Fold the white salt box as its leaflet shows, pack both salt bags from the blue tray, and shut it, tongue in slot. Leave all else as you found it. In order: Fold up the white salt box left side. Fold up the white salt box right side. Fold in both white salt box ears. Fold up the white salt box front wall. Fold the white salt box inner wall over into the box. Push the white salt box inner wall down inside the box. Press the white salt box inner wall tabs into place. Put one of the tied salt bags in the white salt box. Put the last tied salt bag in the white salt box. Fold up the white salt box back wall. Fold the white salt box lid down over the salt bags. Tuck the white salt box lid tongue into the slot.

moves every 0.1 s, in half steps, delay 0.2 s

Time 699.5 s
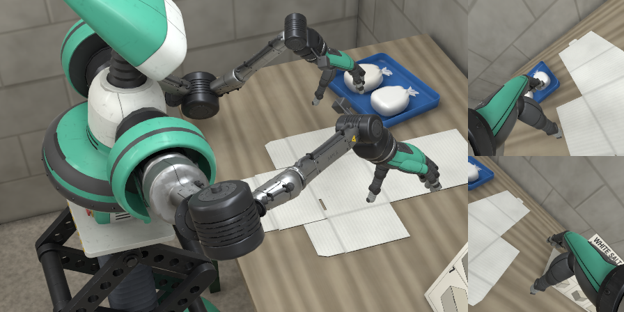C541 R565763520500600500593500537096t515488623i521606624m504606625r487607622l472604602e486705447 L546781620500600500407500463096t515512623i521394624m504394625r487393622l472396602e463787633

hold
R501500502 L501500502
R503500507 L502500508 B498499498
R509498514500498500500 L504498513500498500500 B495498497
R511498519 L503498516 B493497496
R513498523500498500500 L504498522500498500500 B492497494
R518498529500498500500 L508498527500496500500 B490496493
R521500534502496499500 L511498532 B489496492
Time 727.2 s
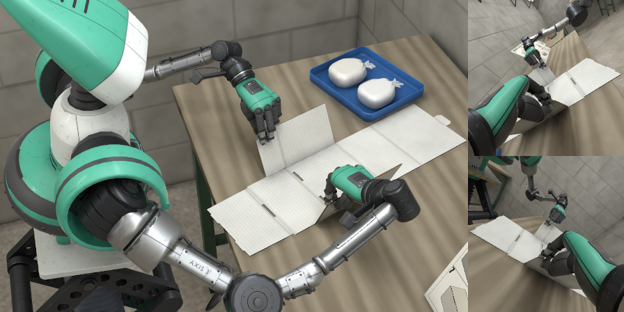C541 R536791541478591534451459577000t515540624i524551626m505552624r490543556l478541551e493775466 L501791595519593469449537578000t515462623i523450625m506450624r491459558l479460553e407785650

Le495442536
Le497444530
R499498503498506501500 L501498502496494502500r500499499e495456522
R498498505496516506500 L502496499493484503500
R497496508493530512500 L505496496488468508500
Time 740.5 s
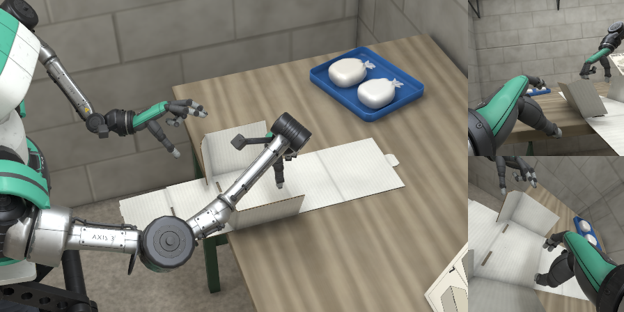C541 R507792566500600500488500599060t515509624i524585626m507585625r490541566l479539560e455759485 L457799609583546469445572457096t515512623i524394624m506394625r490459566l479460559e354747660

R499552503 L524544449491494495500e572554470
R499546498 L524534449
R499538498 L518518454
R498526501 L510506462
R498516501 L508502474
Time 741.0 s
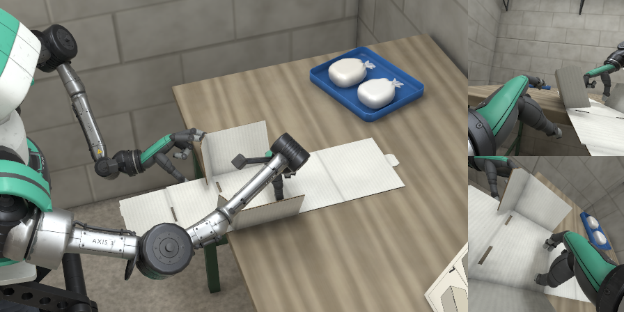C541 R507806567500600500489500599060t515509624i524585626m507585625r490541566l479539560e453765486 L462811596590532470456567440096t515512623i524394624m506394625r490459566l479460559e374763653

R500510500 L506500484
hold
hold
Ri499500499
Rt500501500m499500500
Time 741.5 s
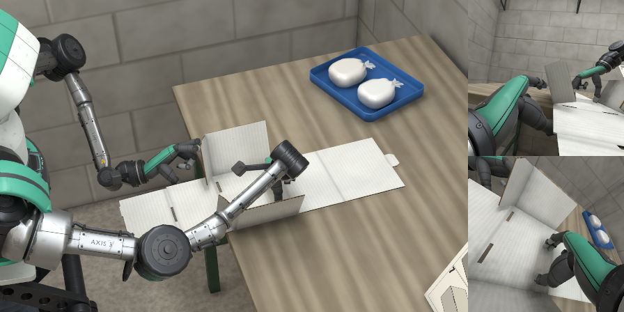C541 R507809567500600501489499599060t515509624i524584626m507584625r490541566l479539560e452766487 L464812590590533471456567440096t515512623i524394624m506394625r490459566l479460559e378767650

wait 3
Ri501500501m500500501
L502500499
hold
Rt500502501 L500498500497500504500
R501510497498500501500 L501494502493504508500
L502488504488508512500
Rt500502500 L502482504481510520500
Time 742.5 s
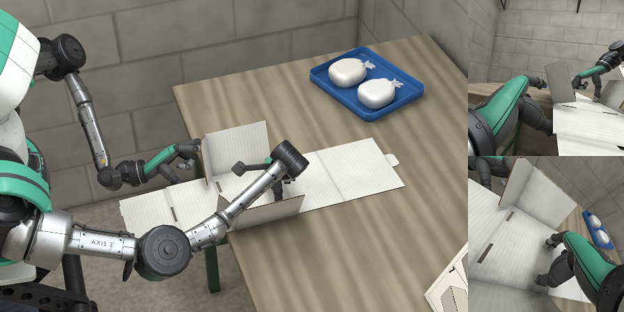C541 R507809567501600501488499599060t515508624i524584626m506584625r490541566l479539560e452766487 L463812590590533470455566439096t515512623i524394624m506394625r490459566l479460559e378767651

Rm500499500 L500478504474514528500
Rt500506500i499497500m500496500r500500499l500501498 L499476503468514531500t501500500
Rt500512499i499494499m500494499r500500497l500500497 L498474501466514532500e443468521
Rt500511499l501500497 L496474502465512532500t503500500e442474517
Rt500509500i500497500m500499500r500500497l501500497 L495474503465508532500e453470514
